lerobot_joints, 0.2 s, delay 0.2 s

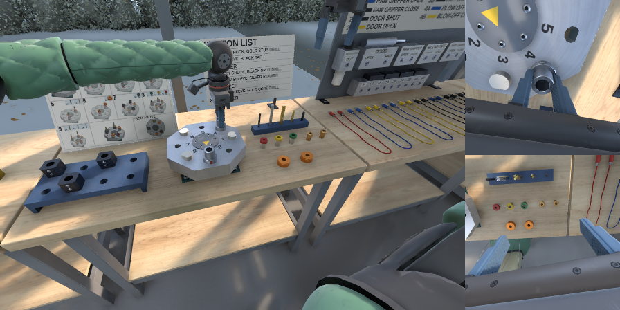R joints -3 116 18 105 -62 96 -159, 602 -584 340, 0 0 -100, 0 -100 0, 110. L joints 102 5 -96 91 102 -85 164, 692 -246 104, 0 0 -100, 98 -18 0, 29. Torso joints 491. Base. Camera 138 -41 459, 69 -31 -66, -41 -91 0
{"right_j1.pos": -2.9, "right_j2.pos": 115.8, "right_j3.pos": 17.8, "right_j4.pos": 104.7, "right_j5.pos": -61.6, "right_j6.pos": 95.9, "right_j7.pos": -159.0, "right_grip.pos": 100, "left_j1.pos": 102.2, "left_j2.pos": 4.9, "left_j3.pos": -95.7, "left_j4.pos": 90.7, "left_j5.pos": 101.8, "left_j6.pos": -85.1, "left_j7.pos": 164.4, "left_grip.pos": 26, "t1.pos": 491.3, "forward.pos": 0.0, "left.pos": 0.0, "turn_left.pos": 0.0}

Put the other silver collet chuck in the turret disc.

{"right_j1.pos": -1.7, "right_j2.pos": 111.4, "right_j3.pos": 13.9, "right_j4.pos": 109.7, "right_j5.pos": -66.2, "right_j6.pos": 93.1, "right_j7.pos": -155.1, "right_grip.pos": 64, "left_j1.pos": 102.4, "left_j2.pos": 5.0, "left_j3.pos": -95.6, "left_j4.pos": 90.8, "left_j5.pos": 101.6, "left_j6.pos": -85.1, "left_j7.pos": 164.5, "left_grip.pos": 37, "t1.pos": 491.4, "forward.pos": 0.0, "left.pos": 0.0, "turn_left.pos": 0.0}
